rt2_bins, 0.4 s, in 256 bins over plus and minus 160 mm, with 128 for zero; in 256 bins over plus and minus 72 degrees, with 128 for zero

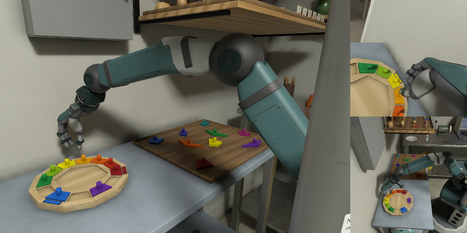R 476 527 89, 3 -1 -100, 60 80 1, 25, tips 15 27 125, 24 66 125, 7 66 125. Base. Camera -217 356 367, 94 -20 -28, -20 -98 1

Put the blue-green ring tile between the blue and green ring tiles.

0 182 50 127 128 127 110 190 128 128 128 128 128 128 128 128 128 128 128 128
